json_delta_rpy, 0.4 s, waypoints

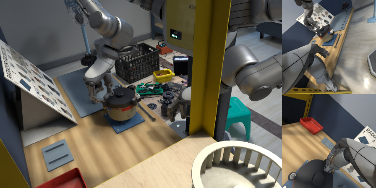R 588 13 109, 0 0 -100, 100 -9 0, 0, tips 18 41 123, 19 59 125, 7 48 68, -11 46 60. L 429 265 67, 0 0 -100, -56 83 0, 104, tips 9 10 133, 26 -112 134, 7 -112 135, -11 -43 71. Base. Camera 901 583 553, -53 -63 -56, -72 69 -8

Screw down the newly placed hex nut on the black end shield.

{"right": {"position": {"x": -0.1, "y": 0.3, "z": -0.8}, "rotation": {"roll": -0.3, "pitch": 0.3, "yaw": -16.4}, "thumb": {"thumb_x": 0.7, "thumb_y": 7.2, "thumb_z": -2.6}, "index": {"index_x": 1.0, "index_y": -6.2, "index_z": -3.6}, "middle": {"middle_x": 0.0, "middle_y": 0.0, "middle_z": -0.1}, "ring": {"ring_x": 0.0, "ring_y": -0.2, "ring_z": 0.1}}, "left": {"position": {"x": 0.5, "y": 0.0, "z": -0.3}, "grip": 0.99, "thumb": {"thumb_x": -0.4, "thumb_y": 0.2, "thumb_z": 0.6}, "index": {"index_x": 0.0, "index_y": -0.2, "index_z": 0.0}, "middle": {"middle_x": 0.4, "middle_y": -0.8, "middle_z": 0.4}, "ring": {"ring_x": 0.0, "ring_y": 0.0, "ring_z": 0.1}}, "base": {"forward": 0.0, "left": 0.2, "turn_left": 0.0}}
